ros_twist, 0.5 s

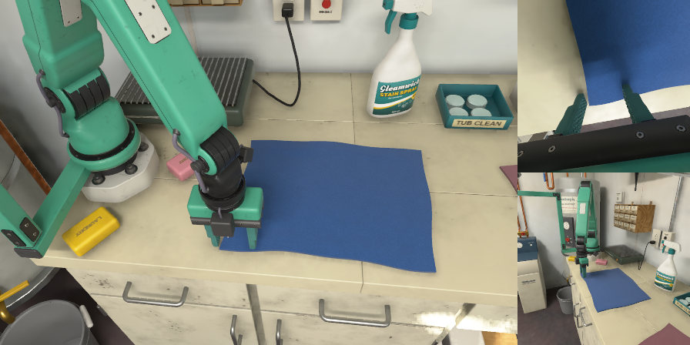R 281 -157 895, 0 0 -100, 100 1 0, 55. Camera 409 -509 1465, -14 66 -74, 99 13 -7

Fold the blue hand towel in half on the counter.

twist: {linear: {x: 0.000, y: 0.000, z: 0.002}, angular: {x: 0.00, y: 0.00, z: 0.00}}
gripper: {position: 0.038}
